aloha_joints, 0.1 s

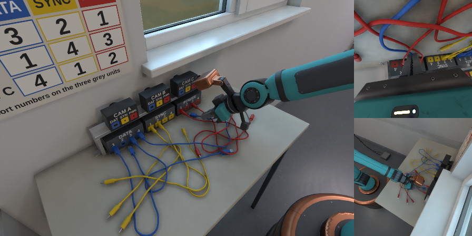R joints -33 -2 129 21 8 -23, 604 362 29, 57 43 -70, -60 80 0, 3. Camera 131 655 506, 70 -26 -66, -37 -93 -3
[-0.570, -0.038, 2.244, 0.361, 0.144, -0.403, 0.03]

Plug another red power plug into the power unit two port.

[-0.588, -0.062, 2.223, 0.059, 0.179, -0.066, 0.00]
